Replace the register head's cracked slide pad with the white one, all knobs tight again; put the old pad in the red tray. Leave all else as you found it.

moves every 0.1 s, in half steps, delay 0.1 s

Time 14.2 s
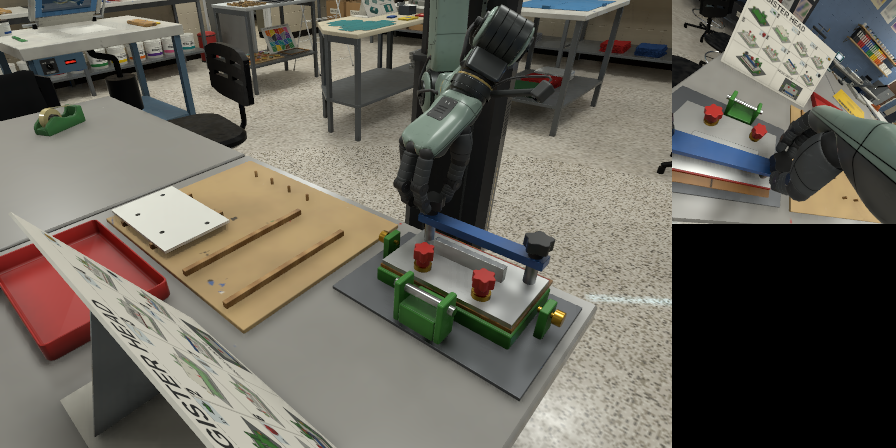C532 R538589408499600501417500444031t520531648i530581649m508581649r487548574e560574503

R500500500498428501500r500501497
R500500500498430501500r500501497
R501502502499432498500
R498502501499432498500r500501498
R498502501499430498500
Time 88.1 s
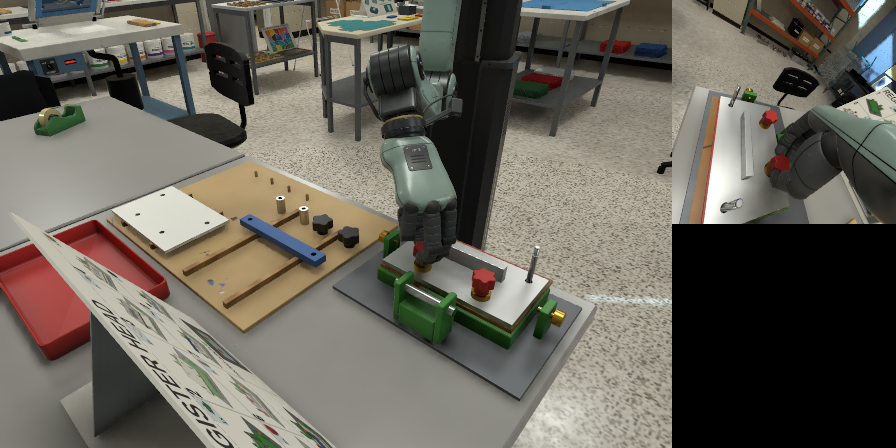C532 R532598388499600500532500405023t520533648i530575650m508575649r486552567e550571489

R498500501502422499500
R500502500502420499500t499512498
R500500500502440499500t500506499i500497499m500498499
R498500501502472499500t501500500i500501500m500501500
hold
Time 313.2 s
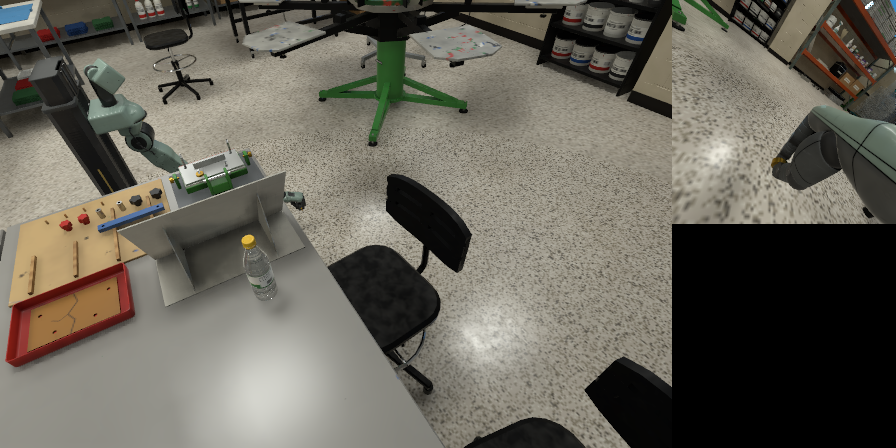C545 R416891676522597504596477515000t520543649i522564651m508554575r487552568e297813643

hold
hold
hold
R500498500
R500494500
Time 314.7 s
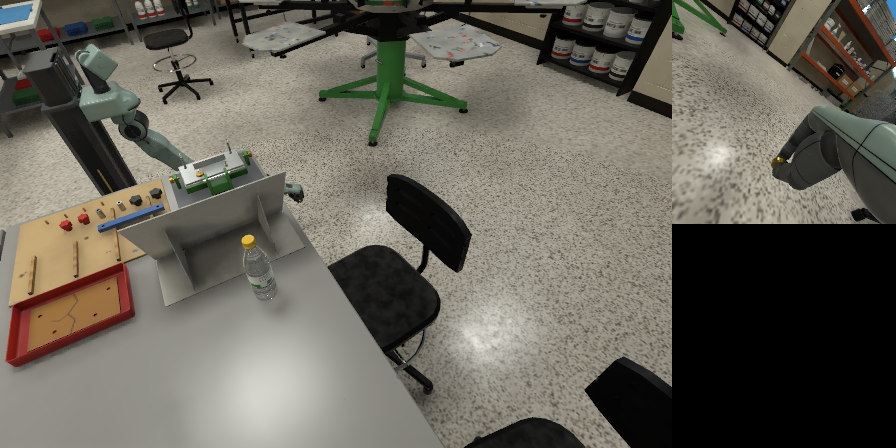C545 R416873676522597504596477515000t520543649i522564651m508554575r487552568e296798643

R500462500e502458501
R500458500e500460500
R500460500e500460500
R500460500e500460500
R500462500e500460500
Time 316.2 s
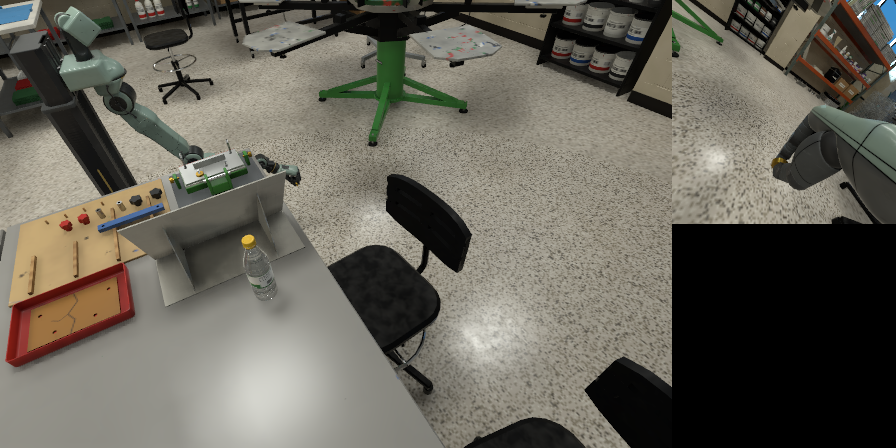C545 R416839676522597504596477515000t519543649i522564651m508554575r487552568e296763643

R500458500e500460500
R500458500e500460500
R500460500e500460500
R500462500e500460500
R500458500e500460500
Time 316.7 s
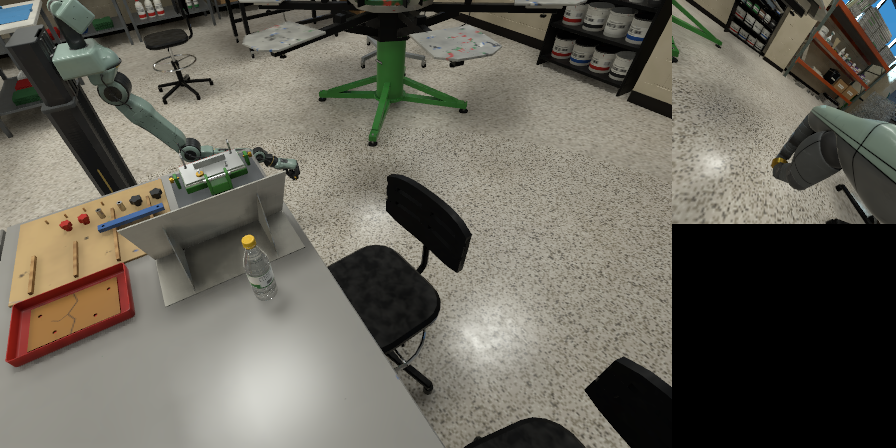C545 R416828676522597504596477515000t519543649i522564651m508554575r487552568e296752643

R500456500e500460500
R500460500e500460500
R500462500e500460500
R500460500e500460500
R500458500e500460500
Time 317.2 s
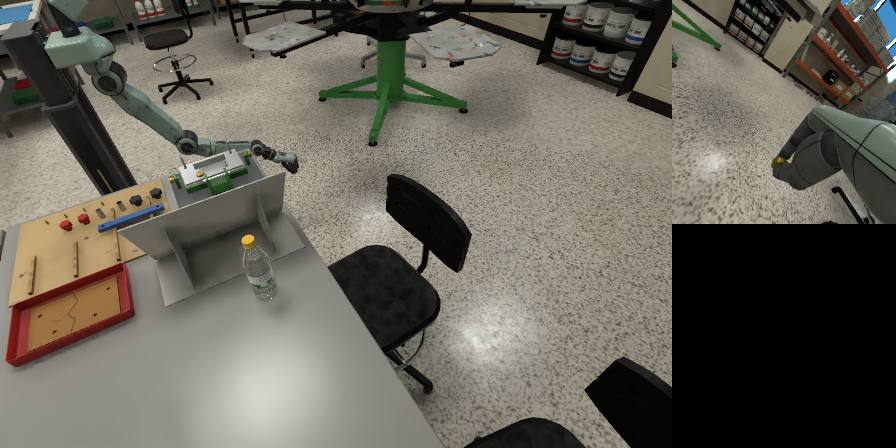C545 R416818676522597504596477515000t519543649i522564651m508554575r487552568e296743643

R499460502e500460500
R499462502e500460500
R500462500e500460500
R500460500e500460500
R500458500e500460500
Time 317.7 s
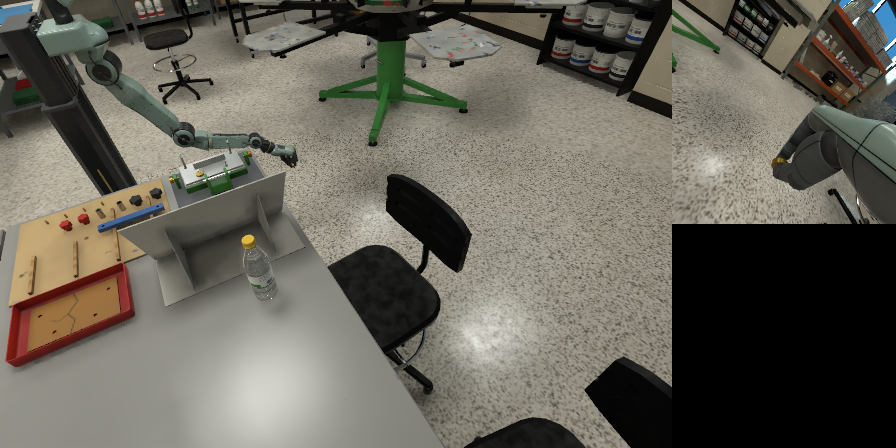C545 R416807676522597504596477515000t519543649i522564651m508554575r487552568e296732643

R500458500e500460500
R500460500e500460500
R500462500e502460501
R500466500e503458500
R500472500e506456502
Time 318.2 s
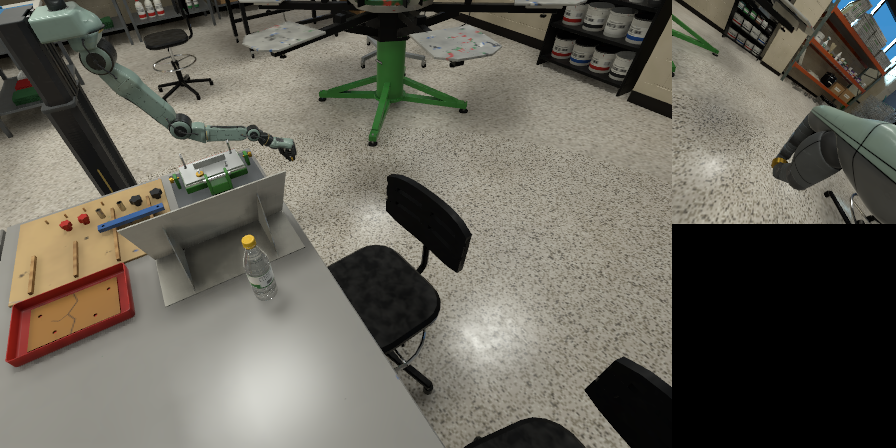C545 R416795676522597504596477515000t519543649i522564651m508554575r487552568e296718643

R500478500e504468501
R500484500e500482500
R500490500e498494499
hold
hold
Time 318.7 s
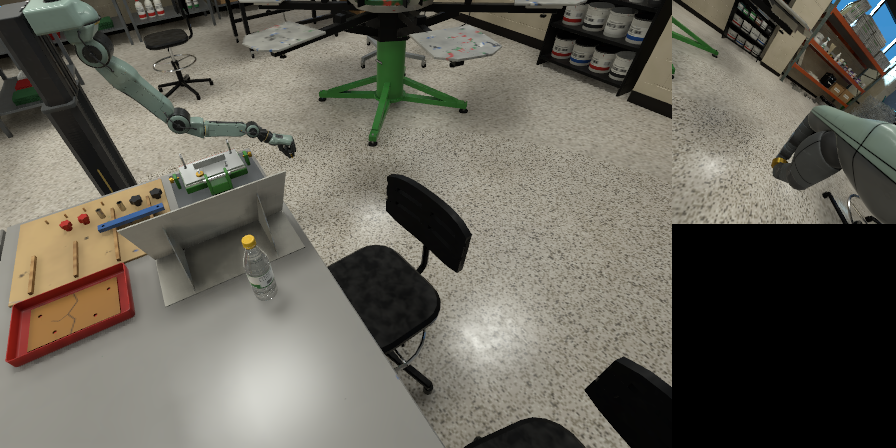C545 R416792676522597504596477515000t519543649i522564651m508554575r487552568e297713643

Rt503513496
R500494500
R500486500e500488500
R500478500e500474500
R500468500e502464501
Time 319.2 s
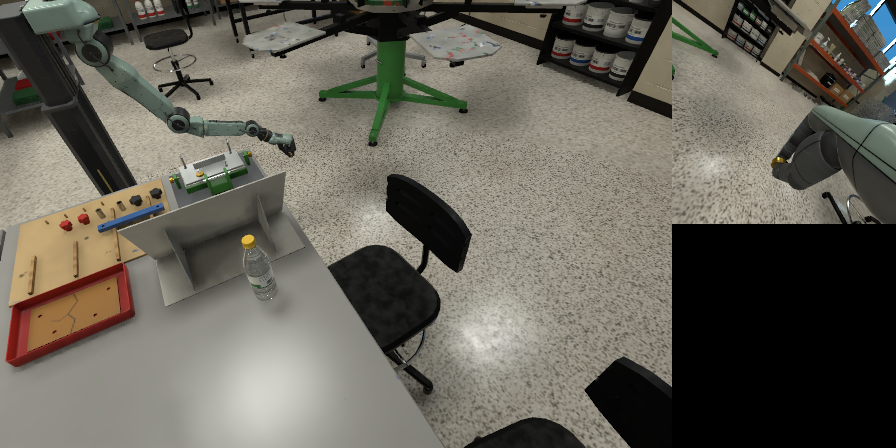C545 R416789676522597504596477515000t520543649i522564651m508554575r487552568e297710643

R498460499e498462499
R500450500e496462499
R500450500e496462499
R500456500e498460499
R500458500e500460500
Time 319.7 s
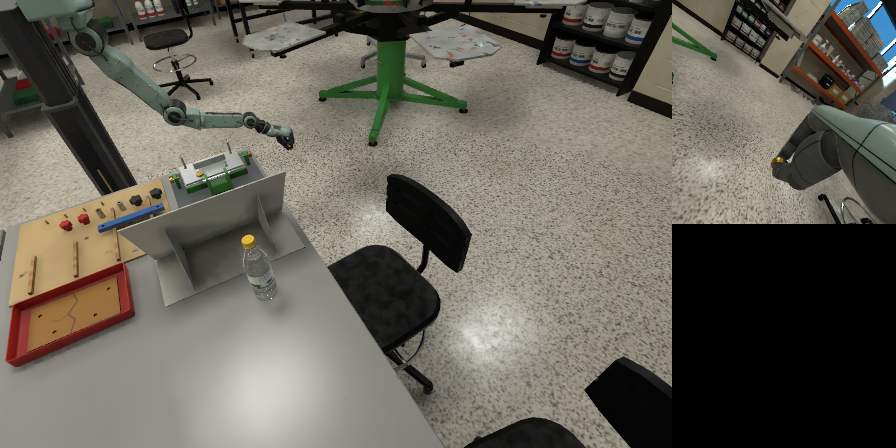C545 R416777676522597504596477515000t520543649i522564651m508554575r487552568e296702643

R500460500e500460500
R500460500e500460500
R500458500e500460500
R500460500e500460500
R500460500e500460500
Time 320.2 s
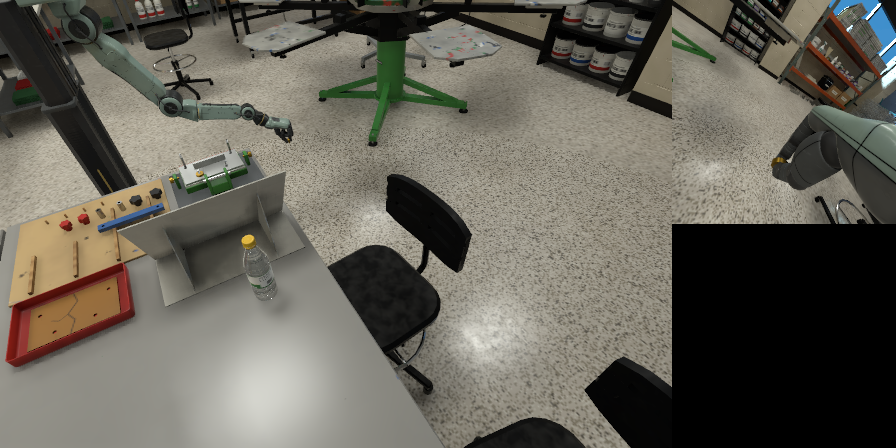C545 R416766676522597504596477515000t520543649i522564651m508554575r487552568e296691643

R500460500e500460500
R500458500e500460500
R500462500e500460500
R500460500e500460500
R500460500e500460500
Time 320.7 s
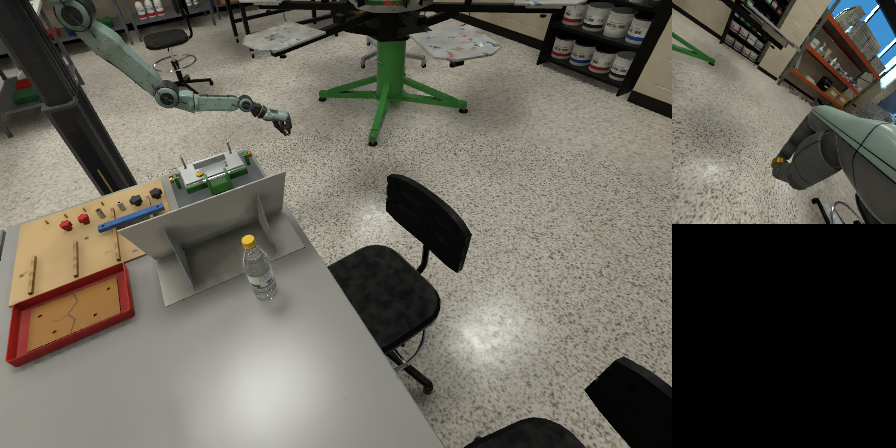C545 R416755676522597504596477515000t520543649i522564651m508554575r487552568e296680643

R500460500e500460500
R500462500e500460500
R500460500e500460500
R500460500e500460500
R500460500e500460500
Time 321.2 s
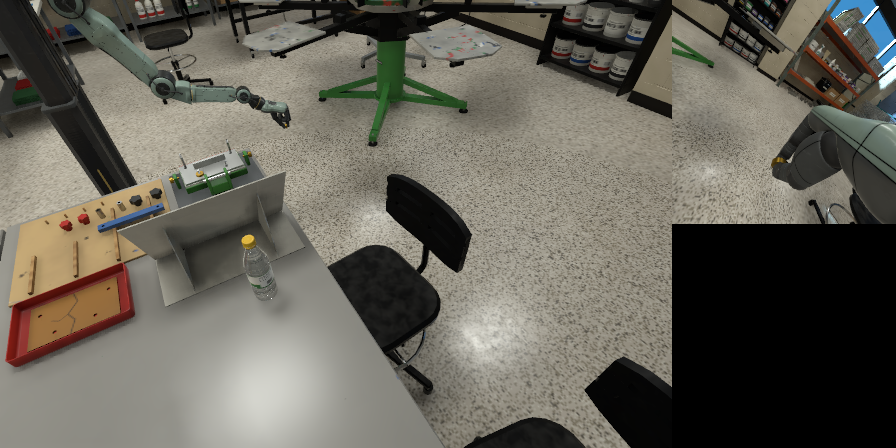C545 R416744676522597504596477515000t520543649i522564651m508554575r487552568e296669643

R500460500e500460500
R500464500e502460501
R500472500e504458501
R500482500e504470501
hold
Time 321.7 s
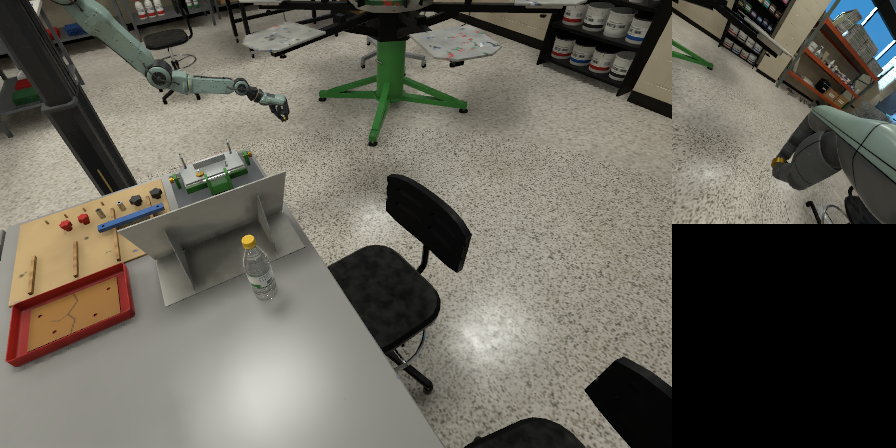C545 R416735676522597504596477515000t520543649i522564651m508554575r487552568e297657643

hold
hold
hold
hold
R501480496501500498500
R503460490501498496500
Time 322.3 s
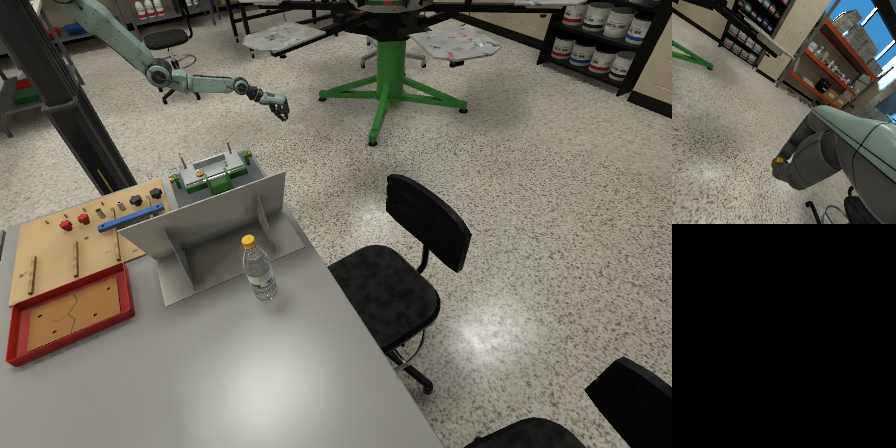C545 R416735676522597504596477515000t520543649i522564651m508554575r487552568e297656643

R505436481499498494500
R508418476501498493500
R509406472502498491500
R511400470502498491500
R512398469501498493500
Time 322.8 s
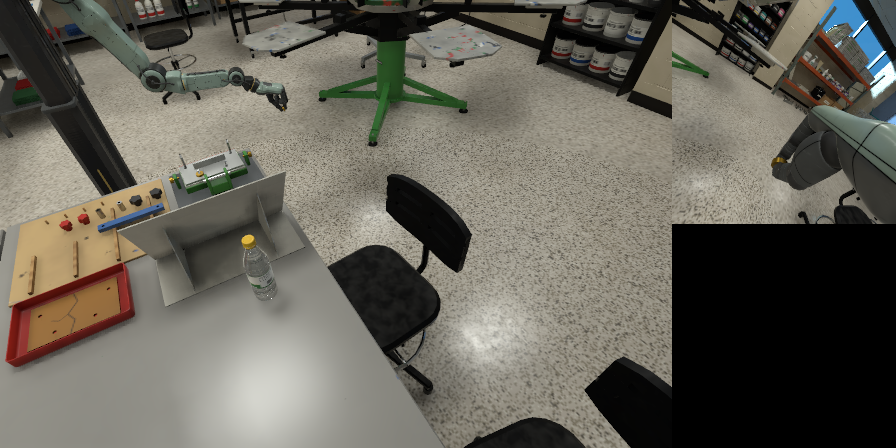C545 R418716671528596505594471516000t520543649i522564651m508554575r487552568e291660639

R512396471501498493500
R511400470502498491500
R509404472502498491500
R510412475501500493500
R510424477502500494500
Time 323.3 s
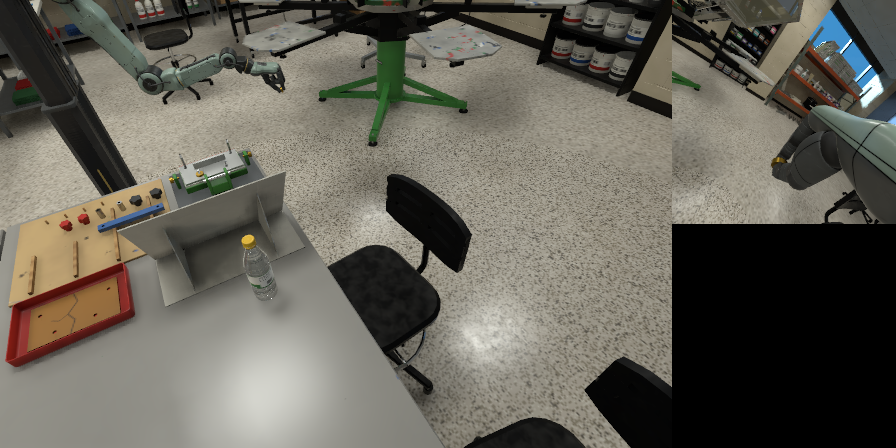C545 R421688663536593507591463517000t520543649i522564651m508554575r487552568e290660636

R506440482501498496500
R505454486500498497500
R503476492500500497500
R501492498
hold
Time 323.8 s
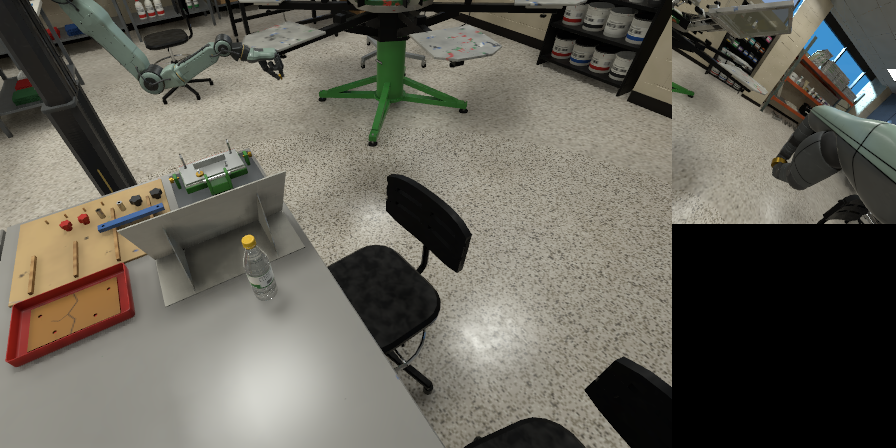C545 R423673658540591508590459518000t520543649i522564651m508554575r487552568e292659635

hold
R501502498
B500500498
B500500493
B500500486
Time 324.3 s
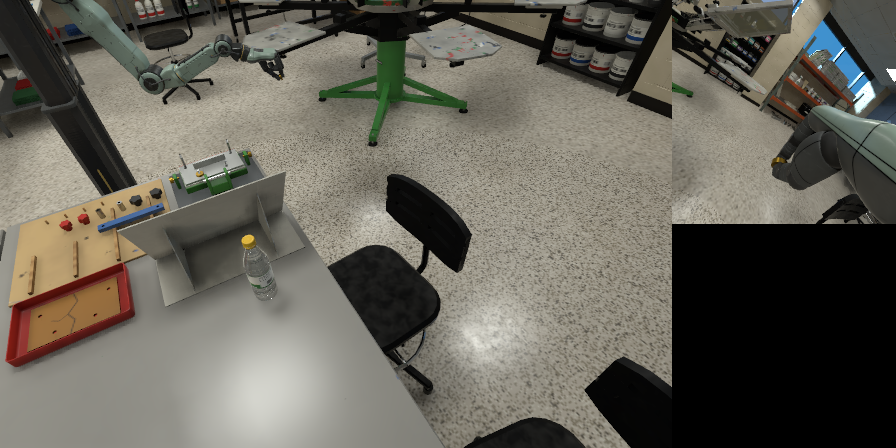C545 R423673657540591508590459517000t520543649i522564651m508554575r487552568e292659635

R498498499 B500500480
B500500474
R500500497 B500500469
B500500465
B500500460
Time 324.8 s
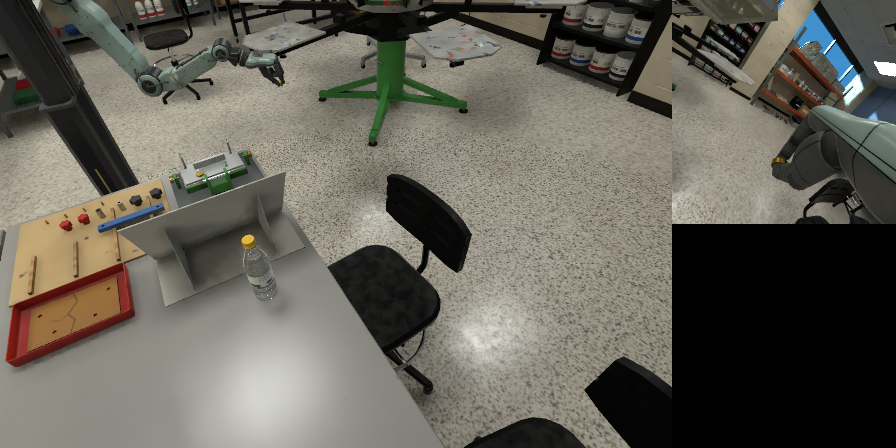C545 R425673639541591504591459509000t520543649i522564651m508554575r487552568e293659629

B500500455
B500500451
R500498497 B500500447
B500500444
B500500441
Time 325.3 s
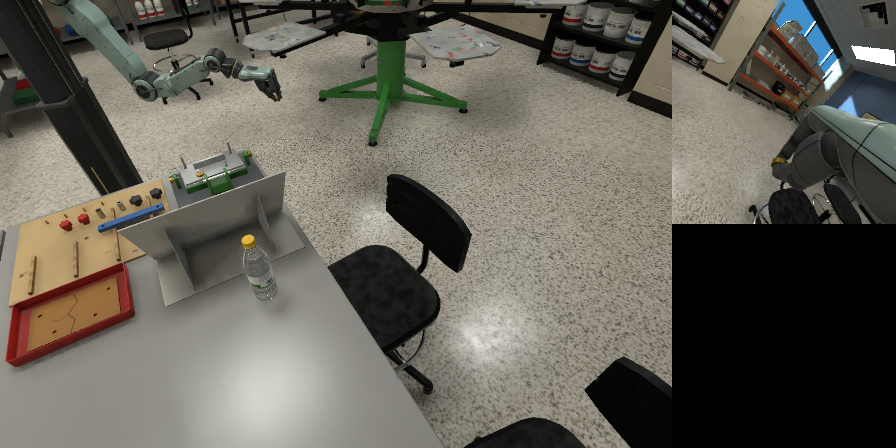C545 R425673602541591496591459492000t520543649i522564651m508554575r487552568e293659618

B500500438
B500500435
B500500434
B500500433
B500500432
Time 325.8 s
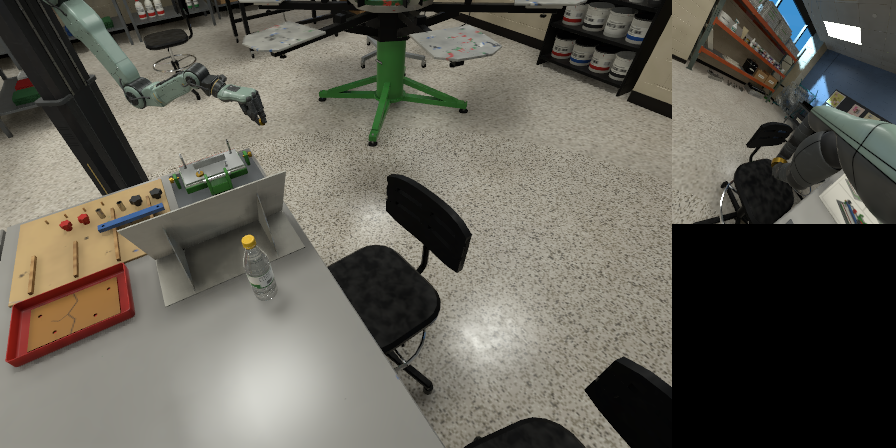C545 R413673550538591485585459468000t520543649i522564651m508554575r487552568e289659600

Rt501513496 B500500431
B500500431
B500500432
B500500433
B500500435
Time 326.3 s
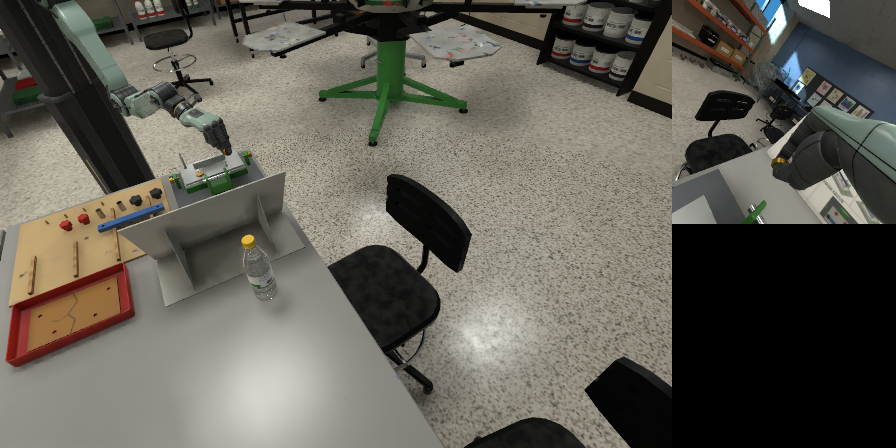C545 R390673509534591477575459448000t519543649i522564651m508554575r487552568e283659588

B500500437
B500500439
B500500442
B500500445
B500500449
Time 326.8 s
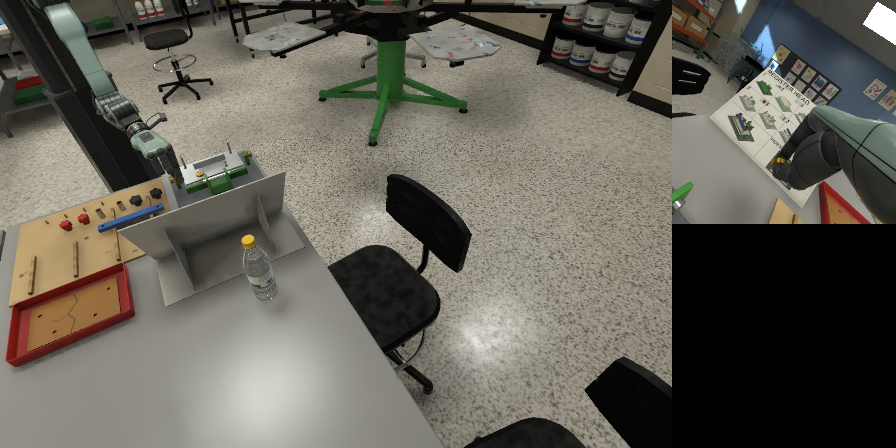C545 R359673475527591470561459432000t519543649i522564651m508554575r487552568e274659576

B500500453
R502500501 B500500457
B500500462
B500500467
B500500472
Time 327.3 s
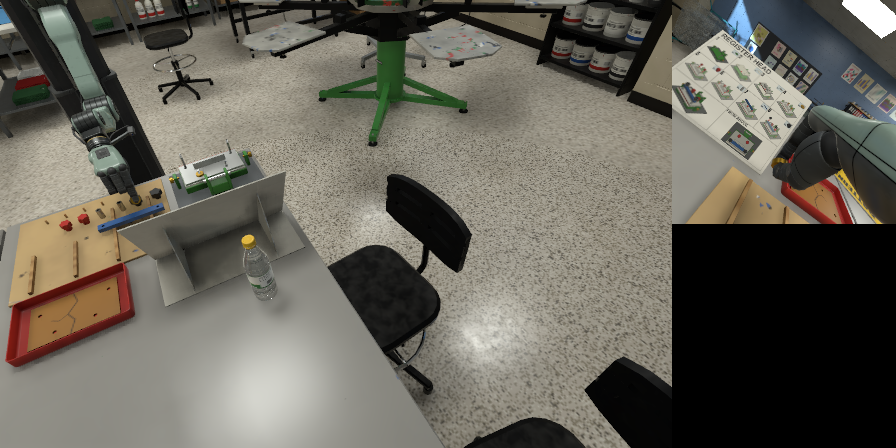C545 R331673454521591465548459422000t519543649i522564651m508554575r487552568e264659569

B500500477
R502500501 B500500483
R503500502 B500500489
B500500495
hold
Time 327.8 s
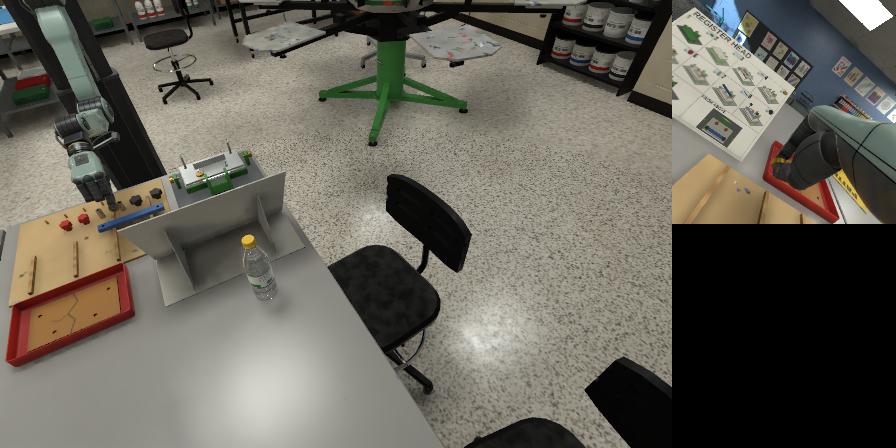C545 R321673449519591464543459420000t519543649i522564651m508554575r487552568e261659567

hold
R503522500498500499500
R505548496
R508572496496500499500
R511586496494500498500
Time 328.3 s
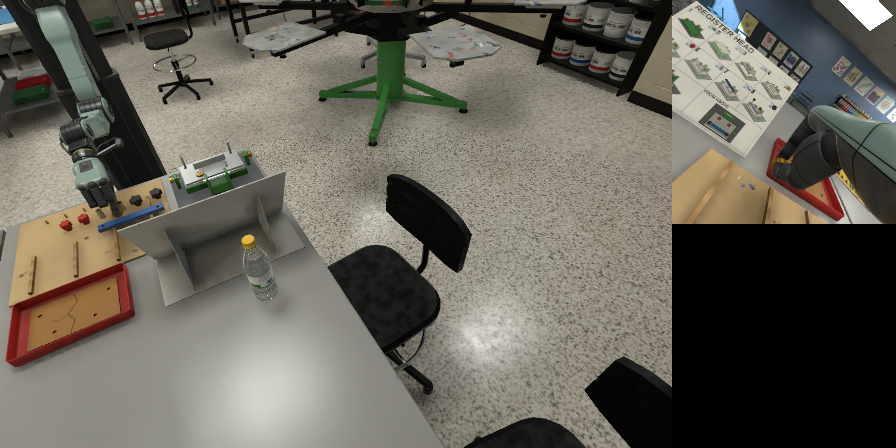C545 R322680449520591463543458420000t519544649i522564651m508554575r487552568e260660568

R511590496495500496500
R508582496495500496500
R507566498494500498500
R506550499
R504532498
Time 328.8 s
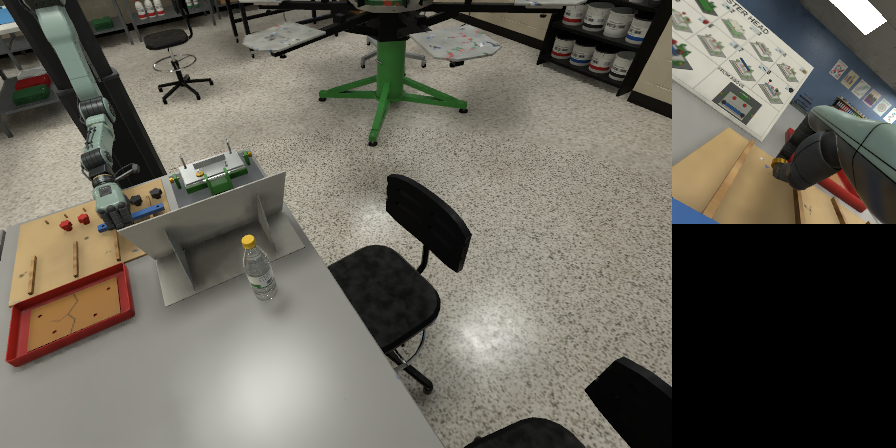C545 R325703447522589459542454422000t519543649i522564651m508554575r487552568e260660570

R501520498498500499500
hold
hold
R498500499
hold
hold
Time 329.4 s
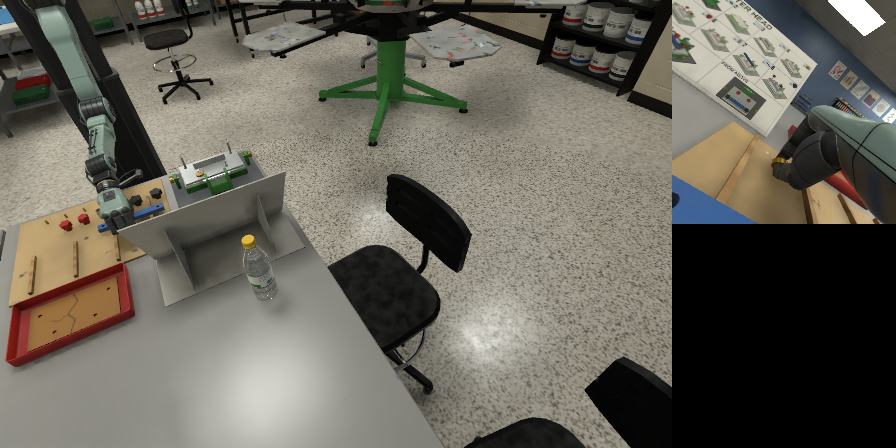C545 R325706447522588459542453422000t519544649i522564651m508554575r487552568e260660570

hold
Rt501506498i501494498
Rt500501500i500499500
R500498500t500499500i500501500
R499494502t500499500
R499494502t500499500
